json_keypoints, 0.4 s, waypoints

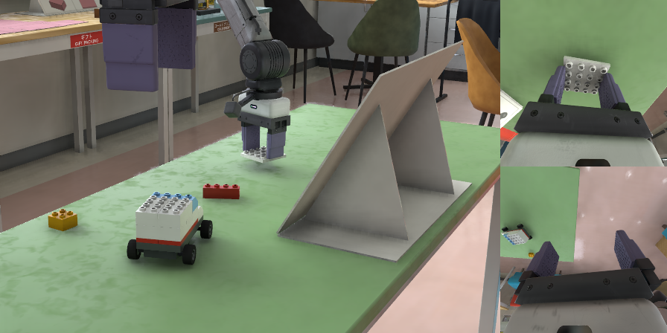R 401 -382 1045, 0 0 -100, 0 -100 0, 94. L 339 469 740, 0 0 -100, -81 58 0, 57. Base. Camera 602 -987 1151, -19 94 -29, 98 20 2
{"right": {"points": [401.3, -381.5, 1164.7, 401.4, -324.6, 1044.6, 401.4, -438.6, 1044.7]}, "left": {"points": [338.7, 469.2, 859.6, 307.6, 491.2, 739.5, 369.9, 446.6, 739.6]}, "base": [0.0, 0.0, 0.000]}

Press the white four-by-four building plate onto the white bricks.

{"right": {"points": [400.9, -381.5, 1164.4, 401.0, -324.7, 1044.4, 401.0, -438.7, 1044.5]}, "left": {"points": [338.7, 469.1, 875.1, 311.9, 487.9, 755.1, 365.3, 449.6, 755.2]}, "base": [0.0, -0.2, 0.000]}
